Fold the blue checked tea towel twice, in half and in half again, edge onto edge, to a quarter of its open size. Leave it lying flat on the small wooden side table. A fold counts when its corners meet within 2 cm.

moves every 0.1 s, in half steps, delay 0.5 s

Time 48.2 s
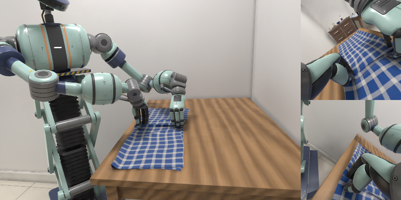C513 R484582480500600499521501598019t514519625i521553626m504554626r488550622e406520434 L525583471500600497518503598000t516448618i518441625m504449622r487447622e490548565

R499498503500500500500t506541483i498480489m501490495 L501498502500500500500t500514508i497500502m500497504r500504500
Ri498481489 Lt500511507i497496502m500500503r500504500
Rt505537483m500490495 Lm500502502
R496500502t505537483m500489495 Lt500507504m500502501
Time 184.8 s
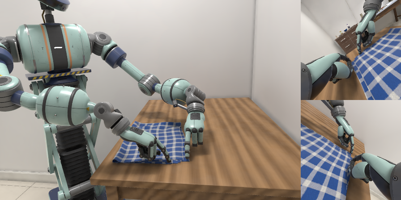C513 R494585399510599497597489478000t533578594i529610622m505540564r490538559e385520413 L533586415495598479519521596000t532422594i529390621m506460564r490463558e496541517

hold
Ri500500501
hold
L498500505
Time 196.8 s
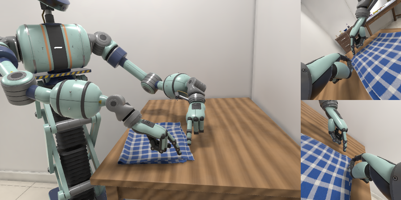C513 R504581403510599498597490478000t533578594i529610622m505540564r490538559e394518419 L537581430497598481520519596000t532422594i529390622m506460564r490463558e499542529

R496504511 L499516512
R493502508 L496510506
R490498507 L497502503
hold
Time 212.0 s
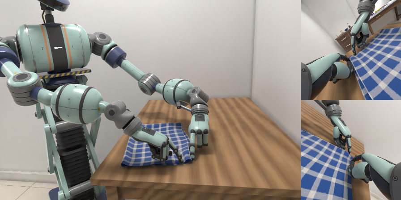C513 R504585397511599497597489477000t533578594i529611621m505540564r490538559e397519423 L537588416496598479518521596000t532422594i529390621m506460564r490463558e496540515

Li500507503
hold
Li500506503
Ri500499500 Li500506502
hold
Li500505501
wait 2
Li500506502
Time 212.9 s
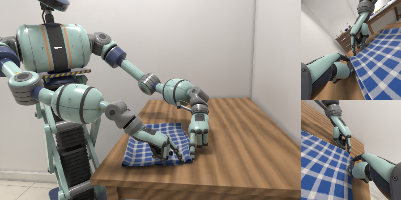C513 R504584397511599497597489477000t533578594i529610622m505540564r490538559e397519423 L537588416496598479518521596000t532422594i529390622m506460564r490463558e496540515

hold
Ri499498501
hold
hold
hold
Ri500498500
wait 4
Ri500498501
hold
Li499506503
hold
Ri500498501
Li500504502
hold
L496506506i500505502
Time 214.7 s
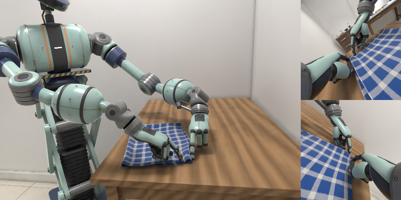C513 R504585397511599497597489477000t533578594i529610621m505540564r490538559e397519423 L537588416496598479518521596000t532422594i529390621m506460564r490463558e496540515

Ri499497501 Li500504501
L497506503i500505501
Li500504501
Li500504501
hold
Li499504501
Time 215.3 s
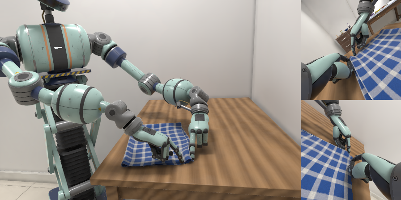C513 R504585397511599497597489477000t533578594i529610621m505540564r490538559e397519423 L537588416496598479519521596000t532422594i529390622m506460564r490463558e496540515

Ri500498502
Li499505501
Ri500498501
Ri500499500
Ri500499500
R489490505501498502500 L498498505504496500500i499506502
R483470501501496502500 L500482504504490500500
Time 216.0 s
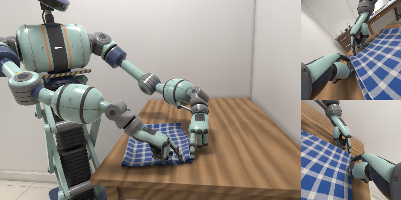C513 R504585397511599497597489477000t533578594i529610621m505540564r490538559e397519423 L537588416496598479519521596000t532422594i529390621m506460564r490463558e496540514

R471454494498494501500e486480474 L501464502506482499500
R454446482498490501500i500500499 L496450502506476499500i500499500
R438444467500490500500i500501499 L489444501506474499500i501495499
R431452459502490499500 L486452502506476499500
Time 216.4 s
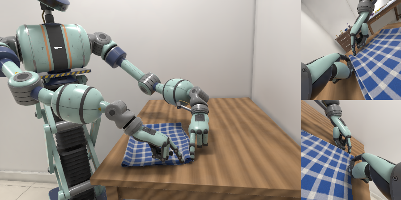C513 R504584397511599497597489477000t533578594i529610622m505540564r490538559e397519423 L537588416496598479519521596000t532422594i529390621m506460564r490463558e496540514

R428464454501490502500 L483460501504478500500
R426472448501490502500 L481466502504478500500
R425478447500492500500 L482470504504480500500
R424484445500492500500e463494482 L480474505504482500500
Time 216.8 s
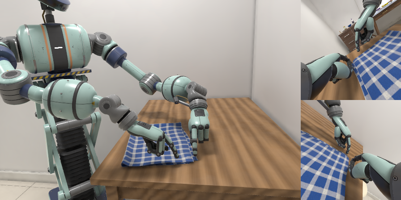C513 R499577394510599497598490482000t533578594i529608622m505540564r490538559e390515415 L537582416498598483507517598000t532422594i528395623m506460564r490463558e497540517

R428486445501492502500e475496489 L479478503503484501500
R430486444501494502500e480502494 L481484502502484499500
R435494450503494501500e487508500 L485490505504484498500
R445494457500494500500e497504499 L486492504502486499500
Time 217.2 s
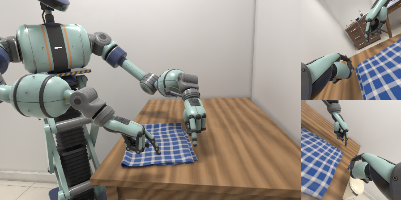C513 R485569383510599498599490489000t533578594i529610621m505540564r490538559e375514405 L534573415501599487490513599000t532422594i529391622m506460564r490463558e498541520

R456496467500496500500e507500501 L488494503502490499500
R469494475500498500500 L493496503502492499500
R477494484 L495496503
R487498495 L496498502500498500500
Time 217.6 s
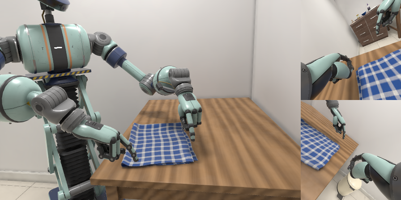C513 R470567370510600499599490494000t533578594i529610621m505540564r490538559e363513400 L530568416502599489477511597000t532422594i529391622m506460564r490463558e497542521

L499498503
hold
hold
R515496519 L505500502500504500500
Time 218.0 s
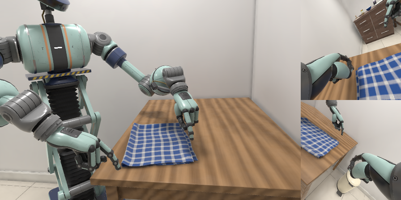C513 R460566361510599500599490498000t533578594i529610621m505540564r490538559e358512398 L528567416504600491469510594000t532422594i529391622m506460564r490463558e496543521

R533498538500502500500 L512502503498506501500
R548500551498504501500 L519506502498508501500
R555502556498504501500 L522510501498512501500
R562502562500506500500 L522510501496514502500
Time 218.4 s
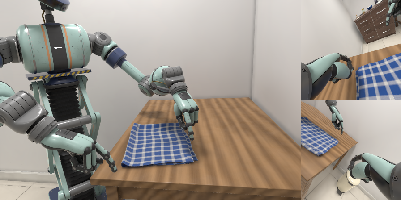C513 R459567360510600500599490497000t533578594i529610621m505540564r490538559e357512398 L528567416504600491468509594000t532422594i529391622m506460564r490463558e496543520

R562506564500506500500 L522512501496514502500
R563508566497506499500 L522516501496516500500
R563512566497508499500e574502532 L521520502496520500500
R565518565500510500500 L517524503496522500500
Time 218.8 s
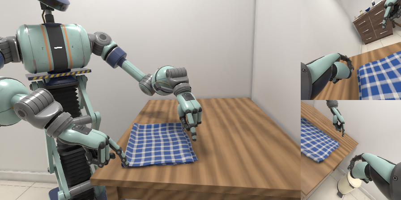C513 R467567368510600499599490496000t533578594i529610621m505540564r490538559e361513399 L531569416503600491473510596000t532422594i529391622m506460564r490463558e497542520

R563522559500510500500 L515528504494524501500
R552530555500510500500 L511532504494526501500
R542534544499510498500 L506536504494528501500
R525532530497510499500 L502530504493524499500
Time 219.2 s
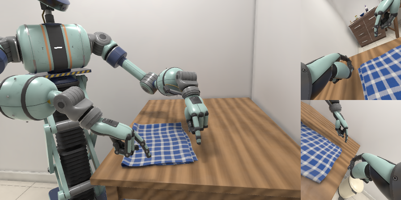C513 R482569381510600499599490491000t533578594i529610621m505540564r490538559e371514403 L537572415501599488485512598000t532422594i529391622m506460564r490463558e498540519

R512528521498508501500 L498524505495520498500
R503522512500506500500 L496518506497516499500
R497514508500506500500 L495510504497512499500
R494506507 L497502503
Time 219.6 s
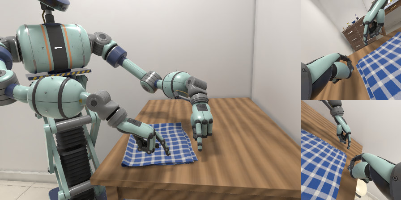C513 R495576392509600499598491484000t533578594i529610621m505540564r490538559e385515411 L540580415498599484503516599000t532422594i529391622m506460564r490463558e499538517

R494498507
hold
hold
hold
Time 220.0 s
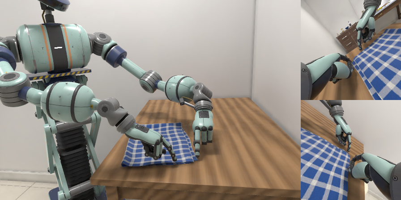C513 R499582395509600498597491479000t533578594i529610621m505540564r490538559e390518416 L540585415496598482516519597000t532422594i529391622m506460564r490463558e498537513

L496500506
L494508507
L494514505
L494512505
Li500501500
L495504504
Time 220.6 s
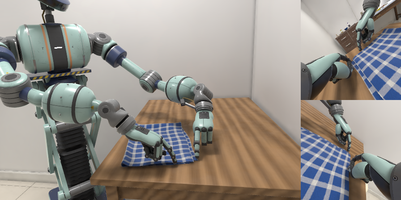C513 R499583395509600498597491477000t533578594i529610621m505540564r490538559e391518417 L540586415496598481519519596000t532422594i529391622m506460564r490463558e498536512

L495502504
Li500503501
Li500503502
Li500504502
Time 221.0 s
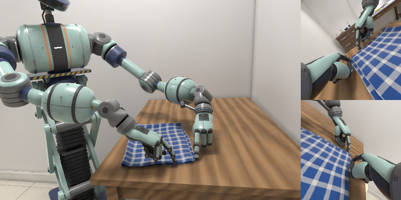C513 R499583395509600498597491477000t533578594i529610621m505540564r490538559e391518417 L540588416496598480519520596000t532422594i529389621m506460564r490463558e498537512

hold
Li499505502
hold
Li499505502
Li499506502
L495502504
